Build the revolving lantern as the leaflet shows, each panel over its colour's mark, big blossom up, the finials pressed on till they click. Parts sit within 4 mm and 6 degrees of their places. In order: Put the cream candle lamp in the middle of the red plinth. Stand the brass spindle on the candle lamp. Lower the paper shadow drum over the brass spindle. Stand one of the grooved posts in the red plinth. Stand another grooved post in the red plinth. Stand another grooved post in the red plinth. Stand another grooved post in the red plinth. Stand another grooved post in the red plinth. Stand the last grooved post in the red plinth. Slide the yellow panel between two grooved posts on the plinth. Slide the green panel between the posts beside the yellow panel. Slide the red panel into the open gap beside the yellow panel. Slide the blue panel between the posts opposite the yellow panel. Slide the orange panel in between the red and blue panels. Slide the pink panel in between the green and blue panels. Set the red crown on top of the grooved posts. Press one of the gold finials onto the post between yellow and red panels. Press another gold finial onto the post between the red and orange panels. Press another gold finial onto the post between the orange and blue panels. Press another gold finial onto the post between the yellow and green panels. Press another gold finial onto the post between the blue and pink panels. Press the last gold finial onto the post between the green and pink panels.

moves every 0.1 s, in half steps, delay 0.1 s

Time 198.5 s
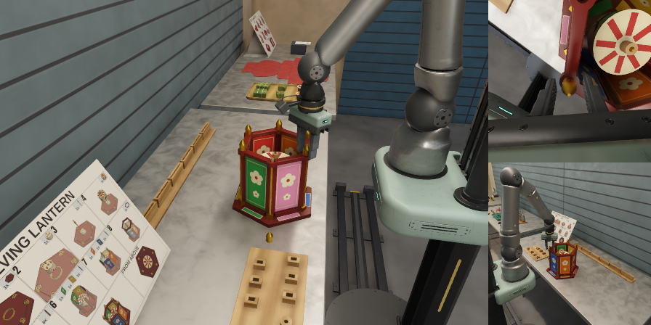C531 R545621469504600500448502586036e606498470

R500478500
R499460499500502500500
R489450488500512500500
R476452471500524500506
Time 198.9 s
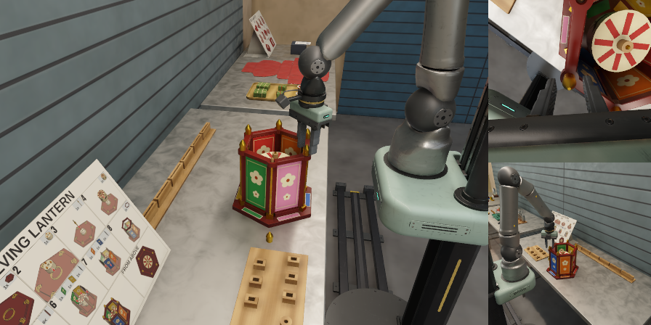C531 R545617469503600500449501586036e610497470

R466474442500544500500
R463500423500562500500
R464526425500572500500
R470542438500574500500
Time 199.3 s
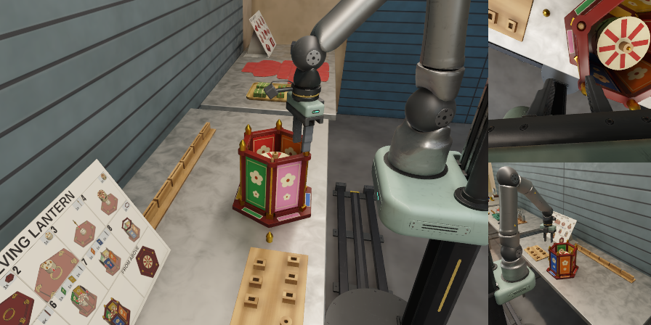C531 R538611458503600500478501598042e608497468

R475554449500574500500
R478560455499574501500e443520458
R482562462500574503500
R484562471500572503500
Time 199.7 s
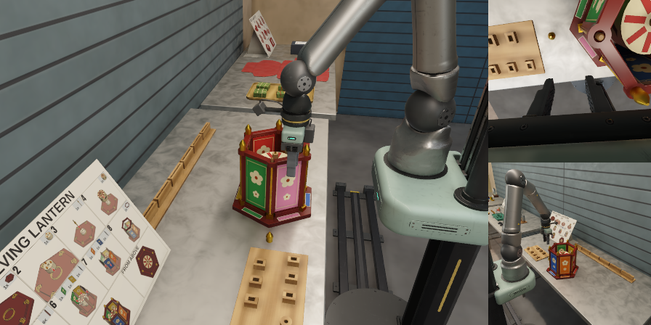C531 R533622446503600498534501594042e594501461

R483564478499574501500
R482566481500574500500
R478570482500572500500
R472572485499572501500
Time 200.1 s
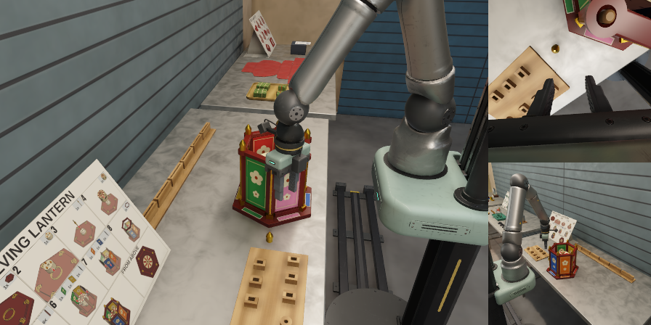C531 R530636440501600498579501561042e582507451

R468574494499568501500
R469572501500558500500
R473560506500542500500
R480542505500528503500
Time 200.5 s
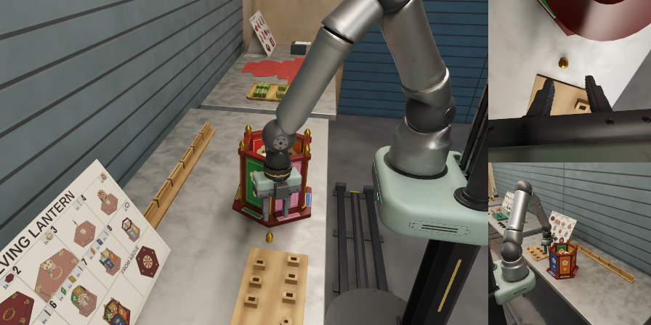C531 R524653438500600497599501515042e569518441

R491520502500514503500
hold
hold
hold
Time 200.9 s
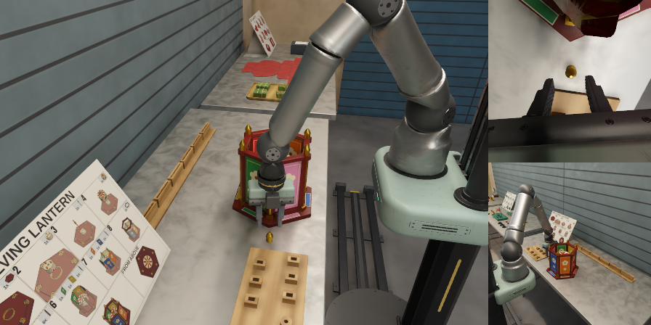C531 R521658438498600497600502502042e564522440

R501518499
R503536497499500499500
R503546497
R503544500
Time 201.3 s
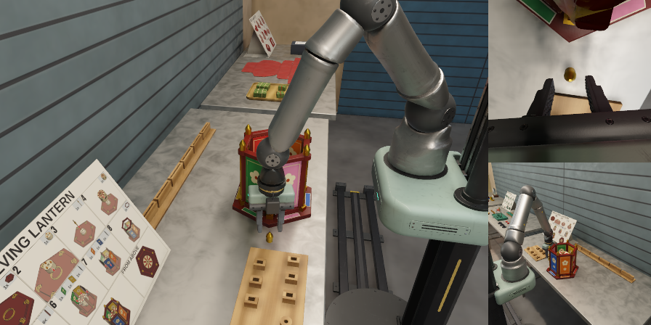C531 R521663438499600497600501502042e562525439

R503536500
R500524500
R500512500
hold
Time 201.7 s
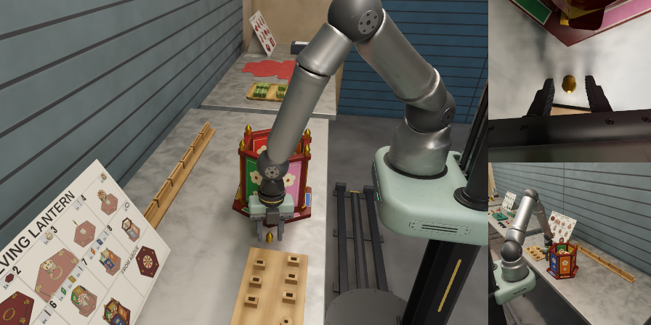C531 R522670438499600497600501502042e557530439

hold
R500500500500500500460
R500500500500500500460
R500500500500500500479
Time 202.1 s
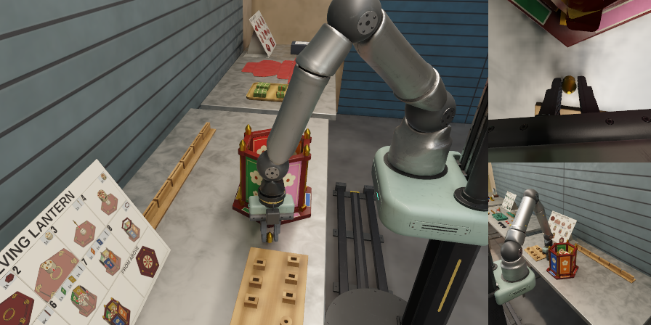C531 R522670438499600497600501502018e556530439

hold
R500496500
R499478501
R499458501
R500448500
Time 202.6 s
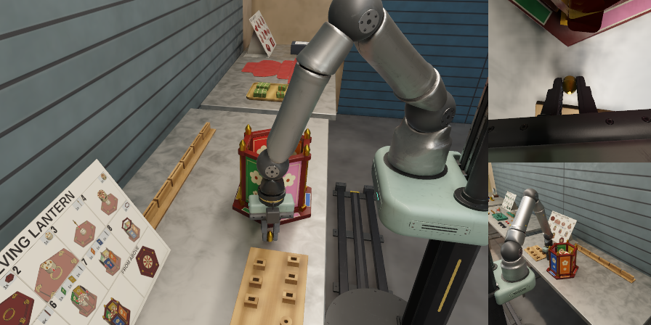C531 R521668438499600497600501502018e557529439

R503452500
R501472501
hold
hold
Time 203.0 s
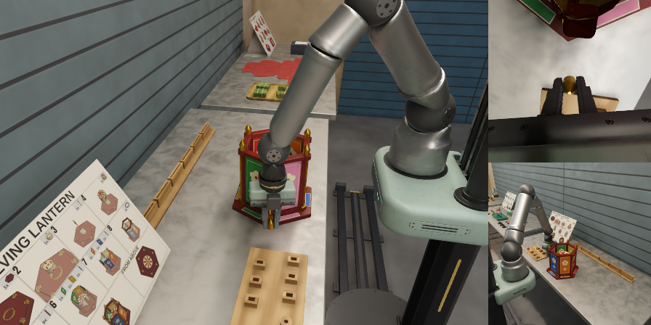C531 R522659438499600497600501502018e564523440

hold
R499478501
R499452501500498500500
R501426499500496500500
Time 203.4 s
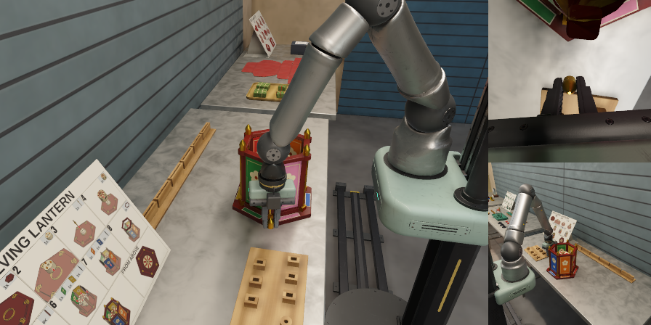C531 R521657438499600497600501502018e565522440

R503408497
R501394501501496499500
R500390506501494499500
R498386507500494500500
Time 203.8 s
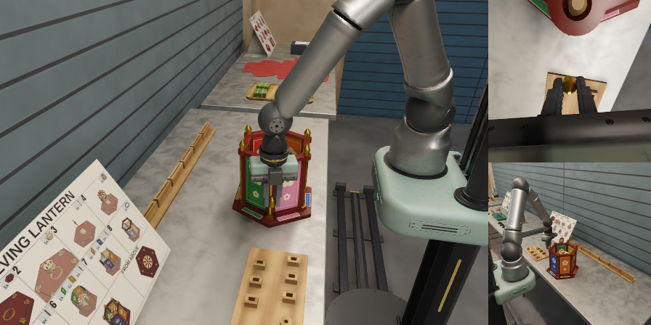C531 R522638438499600497600501505018e578511444

R500382506500494500500
R501382507500494500500
R500384508501494499500
R497384511501492499500
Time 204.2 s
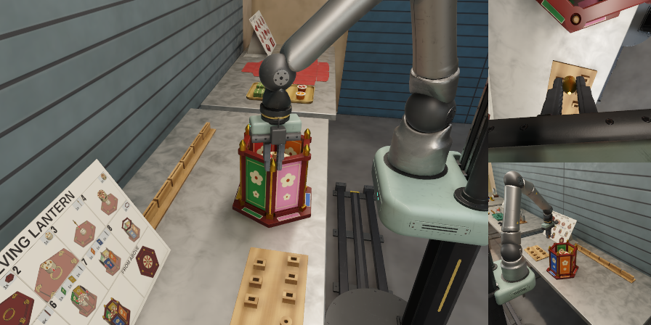C531 R522612440498600497600502509018e594502453

R495384513500492500500
R498386515500494500500
R501388518501494499500
R502388523500492497500
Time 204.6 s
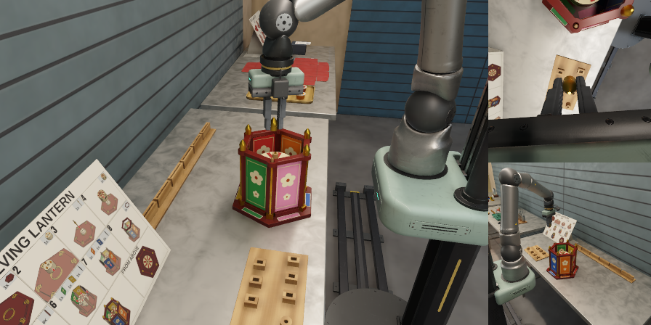C531 R521586443498600497599502515018e604499462

R503400530499492499500
R504462543500492500500
R502532550500494500500
R498584542500494500500
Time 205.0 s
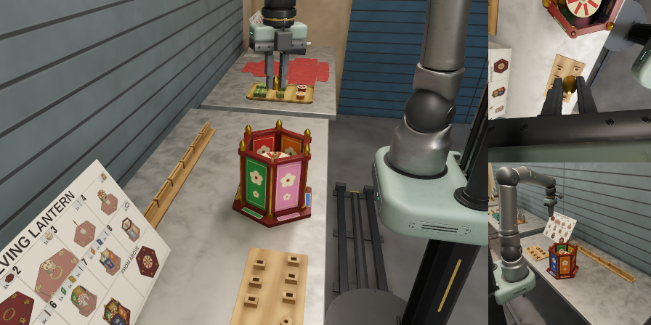C531 R522568450499600497598502520018e609497467

R499608531500494500500
R503616521501494501500
R506614516501494501500
R505602512500496500500
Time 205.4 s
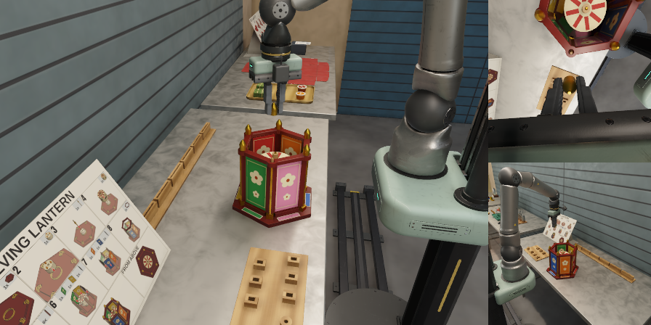C531 R522590458500600497597501525018e605498465

R502590509500496500500
R501568504
R503546503e477508481
R503524500
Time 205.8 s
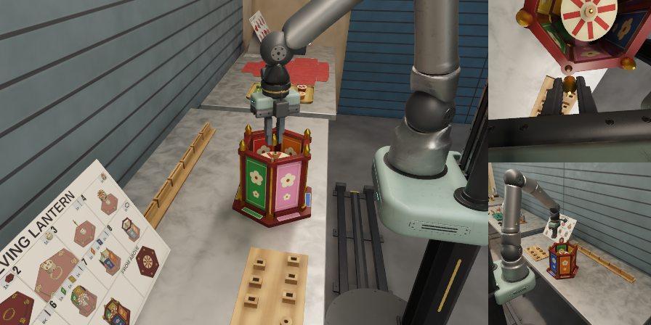C531 R523609460500600497596501528018e596501461

hold
hold
hold
R497512500
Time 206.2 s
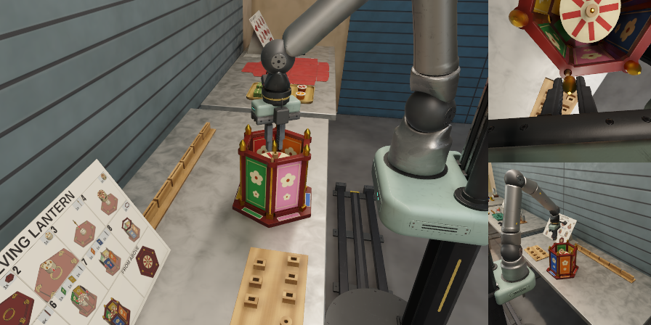C531 R524612460499600497596501528018e595501459

R494524500
R494524500
R497518500
R500514500
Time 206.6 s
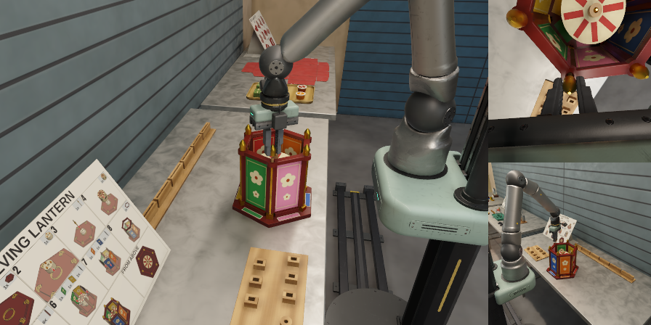C531 R523616459500600497596501528018e592502457

R501516499
R500518500
R500520500
R500514500
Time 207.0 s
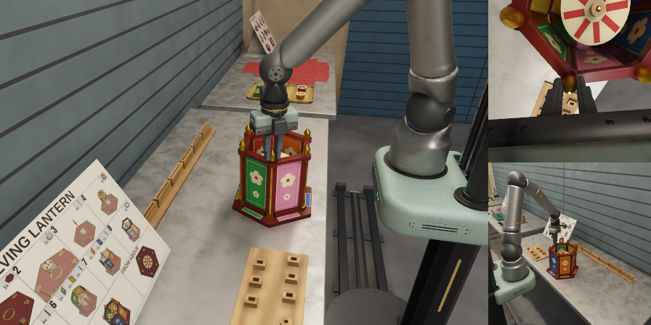C531 R523620459500600497596501528018e590503456

hold
hold
R500508500500498500518
hold
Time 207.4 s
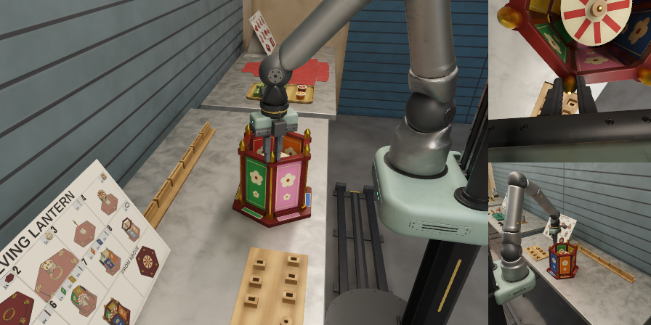C531 R523620459500600497596501528018e589503456

R500508500500500500500
hold
R500488500
R500466500
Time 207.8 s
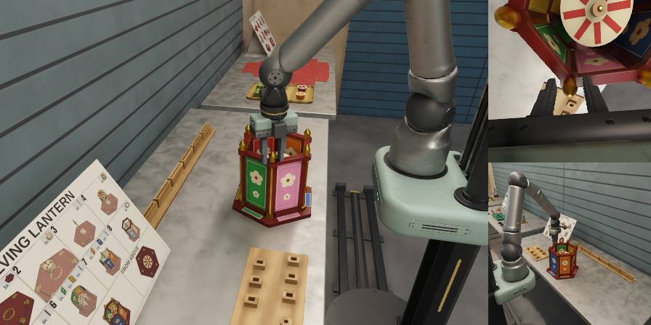C531 R523621459500600497596501528036e588504456

R500442500
R499426501
R504414510
R512404525
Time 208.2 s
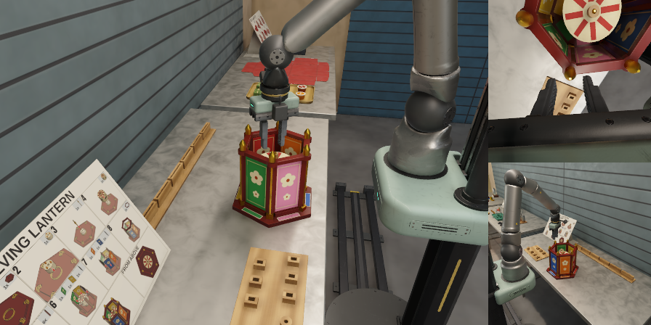C531 R523608460499600497596501528036e595501460

R519404539500500500540
R529416549500500500540
R530438548501500499540
R522464539501500499540
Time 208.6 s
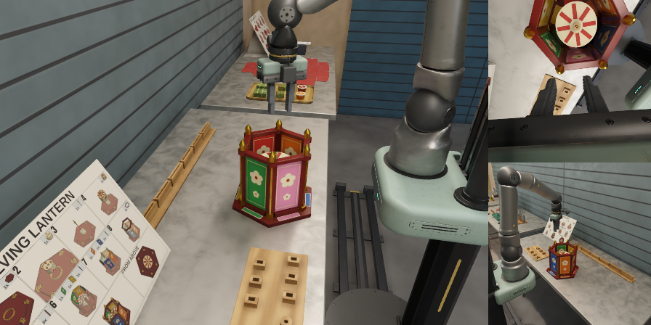C531 R528588469499600496596502528036e609497469

R510484523501500499540
R505494509500500500540
R501498501500500500540
R500500500500500500534
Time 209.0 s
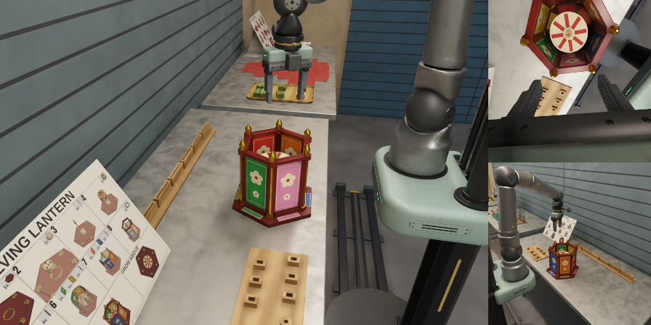C531 R530584473499600497596502528077e614497473

hold
hold
hold
hold
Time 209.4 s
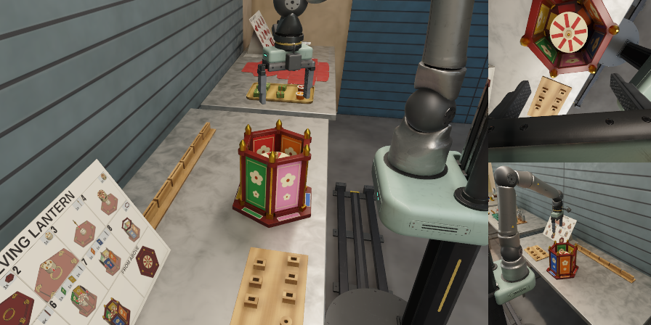C531 R530584473499600497596502528110e614497473

hold
hold
hold
hold
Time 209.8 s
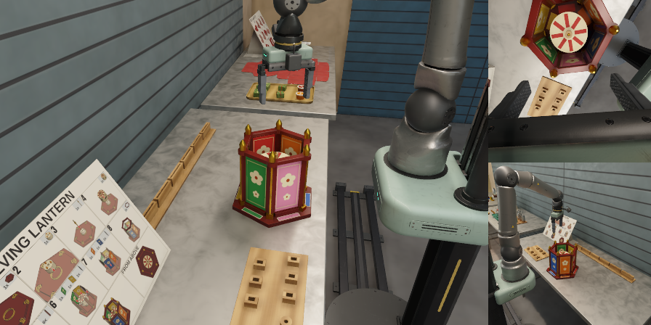C531 R530585473499600497596502528110e614497473

hold
hold
hold
hold
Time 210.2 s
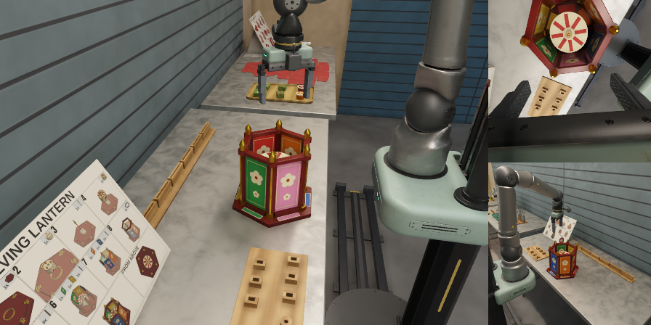C531 R530585473499600497596502528110e614497473

done
